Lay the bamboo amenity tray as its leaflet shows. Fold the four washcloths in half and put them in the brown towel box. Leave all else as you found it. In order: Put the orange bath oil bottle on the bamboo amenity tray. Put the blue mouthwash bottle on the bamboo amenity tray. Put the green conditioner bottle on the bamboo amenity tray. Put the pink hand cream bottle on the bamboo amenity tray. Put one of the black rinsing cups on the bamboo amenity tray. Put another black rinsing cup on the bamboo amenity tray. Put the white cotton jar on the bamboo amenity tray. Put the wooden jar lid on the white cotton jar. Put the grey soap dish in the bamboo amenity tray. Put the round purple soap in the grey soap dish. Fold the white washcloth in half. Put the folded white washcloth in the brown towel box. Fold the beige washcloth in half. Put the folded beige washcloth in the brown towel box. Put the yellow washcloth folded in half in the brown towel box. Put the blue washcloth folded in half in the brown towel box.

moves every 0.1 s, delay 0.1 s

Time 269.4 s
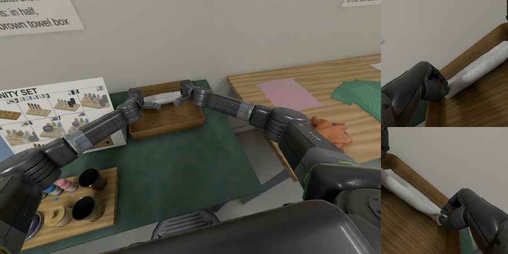C553 R492634404482590540463456581000t515537623i516554624m507545563r490543556l478542551e573589318 L439634389492589544517545412000t516457622i516441625m507455562r490457556l478458551e401590282 E488552

R505512484496500498500 L504512484496500499500
R505511484497500498500 L505511484496500500500
R505511483497500499500 L504512484496500500500e497502496
R504508482496500499500 L504510484496500499500e496501496
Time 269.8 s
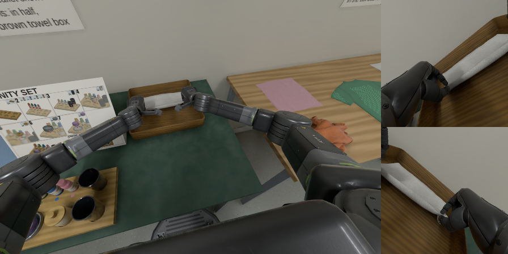C553 R494639397484592536462461584000t515537623i516554624m507545563r490543556l478542551e577591316 L441640382493592539518540410000t516457622i516441625m507455562r490457556l478458551e399592279 E488552

R503508482496500498500 L504508484496500499500e496501496
R502507484497500498500 L504506485497500499500e497502496
R502506486497500499500 L503505487497500500500t501489496
R503504488497500499500 L503504489497500500500
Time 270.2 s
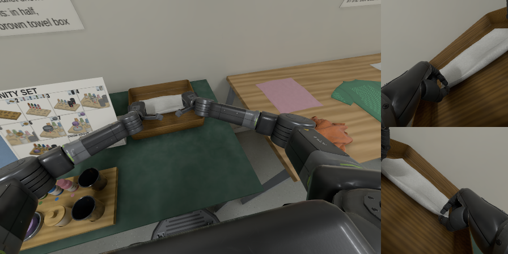C553 R495643391486594532461465585000t515536623i516554624m507545563r490543556l478542551e579592315 L442643377494593535518536408000t516457622i516441625m507455562r490457556l478458551e398593278 E488552

R504503490 L503503490
R503502493499500499500 L503501492498500499500i502514495
R502501496 L501500495
hold
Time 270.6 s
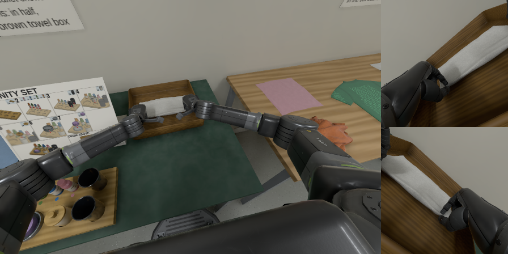C553 R497644387487595530461468586000t515536623i517553624m507545563r490543556l478542551e580592314 L443645374495594532519533407000t516457622i516441625m507455562r490457556l478458551e397593277 E488552

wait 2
Rt501513496i502488495m500500501 Lt501491497i502512496m500500501r500500501l500500501
Rt501505498i501497498m500499505r500498504l500500502 Lt500500499i500505498m500500504r500502503
Rt500496501i499507501m500499510r500496506l501497505 Lt500510501i499497500m500501509r500502505l501502505
Rt500492501i499511501m499500507r500498505l501497507 Lt499513502i498495501m500501507r500502508l501503508
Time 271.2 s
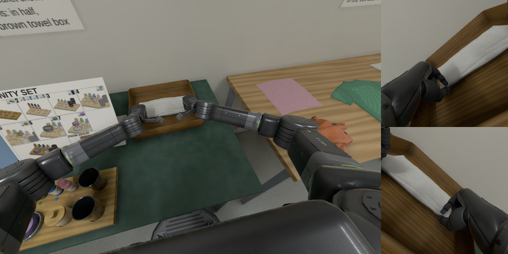C553 R497644387487595529461468586000t515537623i517554624m507544566r490542558l478542552e581592314 L443645373495595532519532407000t516458623i516441624m507455565r490459558l478458552e397593277 E488552

Rt500491501i498511501m500500503 Lt500514502i499493501r500501507
Rt500494501m500500502r500500502l500500504 Lt499507501i499496501m499500502
Rt500498500i499502500m500499503r500499503 Lt500506501i500499500m499500502r500500502
Rm500500502 Lm500500502
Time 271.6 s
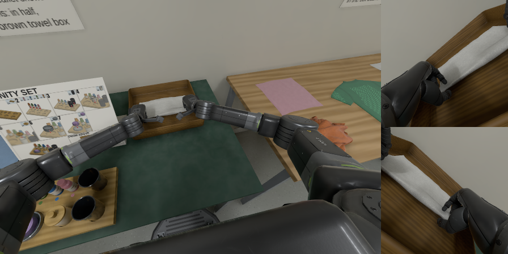C553 R497644387487595529461468586010t515529624i515565625m507544572r490540563l478539559e581592314 L443645374495595532519533407008t515469624i515435625m506456571r490460565l479461559e397593277 E488552

Rm500500502r500500502 Lt500505501m500500502
R500498499 L500499499m500500502
R500497499r500501501 L500498499t499506501
R500496499 L500497498
R500493498 L500494497t499505501
R501488496 L501489496
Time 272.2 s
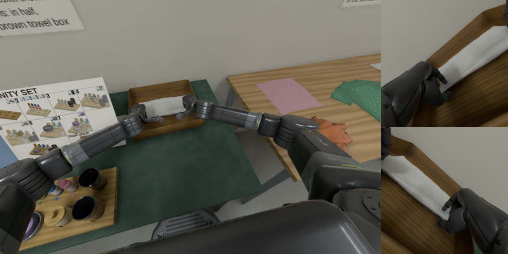C553 R497644387487595529461468586011t515529624i515565625m507543574r490540566l478539560e581592314 L443644373495595532519532407011t515472624i515435625m506456574r490460566l479461559e397593277 E488552

R501481493e507489504 L502481495t500499500
R501473490 L502473491t501497500
R503467488 L502467488
R504464485 L503463486e490485500
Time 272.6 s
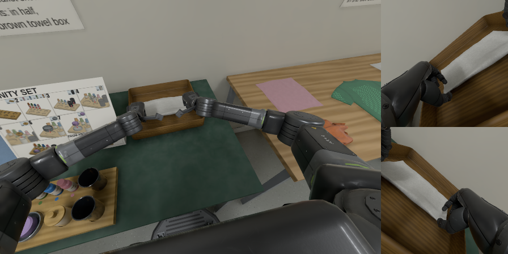C553 R497637385487595530461468586011t515529624i515565625m507543574r490540566l478539560e583588315 L443638371495595532519532407013t515474625i515435625m506456574r490460566l479461559e395591276 E488552

R506463483 L505464484e491484501
R507462481 L505463484e491485501
R507463479498500499500 L505463482499501500500e492485501
R507466478495500498500 L505463480496502500500e492482502
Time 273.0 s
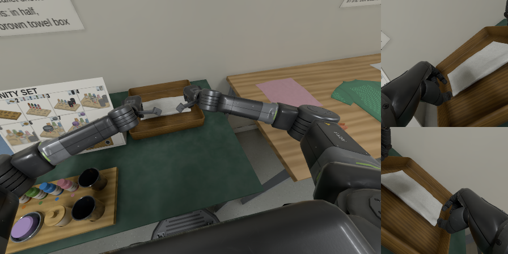C553 R499622379487595530461468586011t515529624i515565625m507543574r490540566l478539560e589582315 L445623365495594532519533407011t515472625i515435625m506456574r490460566l479461559e390585276 E488552

R505468478491501497500 L504466480492503499500
R503469478488502495500 L503470481488505498500
R502472479487502494500 L501474483486506498500
R502478482488502494500 L500478485486506499500
